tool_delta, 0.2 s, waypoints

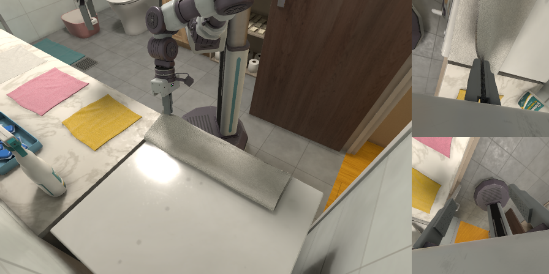R -465 463 1001, 0 100 0, -18 0 98, 104. L -130 618 613, 0 94 -34, -40 -31 -86, 3. Camera 1540, 0 77 64, 100 0 0

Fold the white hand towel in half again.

R500500500500500500500 L497488509508495501497
